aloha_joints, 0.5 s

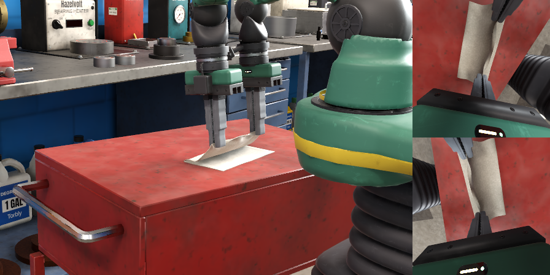R joints 4 43 18 99 -16 48 -75, 480 -129 872, -12 -1 -99, 99 10 -12, 3. L joints -5 46 23 95 -17 49 -49, 467 19 873, -12 -1 -99, -99 -10 13, 3. Torso joints 640. Base. Camera -322 922 1181, 65 -72 -24, -73 -68 3
[-0.081, 0.801, 0.408, 1.659, -0.303, 0.860, -0.863, 0.02, 0.074, 0.748, 0.308, 1.731, -0.271, 0.830, -1.306, 0.02, 0.640, 0.000, 0.000, 0.000]

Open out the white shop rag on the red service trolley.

[-0.079, 0.919, 0.401, 1.288, -0.306, 1.090, -0.963, 0.05, 0.043, 0.881, 0.315, 1.335, -0.265, 1.070, -1.356, 0.04, 0.640, 0.000, 0.000, 0.000]
